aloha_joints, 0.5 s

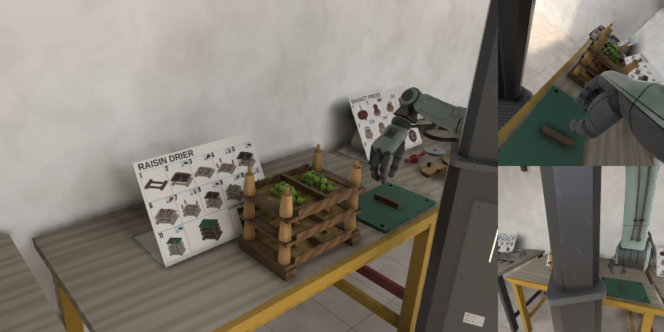R joints -46 -3 96 37 -102 -102, 208 296 136, -1 0 -100, -89 46 1, 39, tips 19 27 148, 31 84 150, 8 85 150, -13 48 80. Torso joints 840. Base. Camera -1239 168 782, 84 36 -41, 40 -92 1
[-0.799, -0.055, 1.669, 0.643, -1.785, -1.779, 0.34, 0.019, 0.027, 0.148, 0.031, 0.084, 0.150, 0.008, 0.085, 0.150, -0.013, 0.048, 0.080, 0.840, 0.000, 0.000, 0.000]

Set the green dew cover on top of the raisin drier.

[-0.722, 0.015, 1.424, 0.594, -1.699, -1.968, 0.33, 0.019, 0.027, 0.148, 0.031, 0.084, 0.150, 0.008, 0.085, 0.150, -0.013, 0.048, 0.079, 0.840, 0.000, 0.000, 0.000]
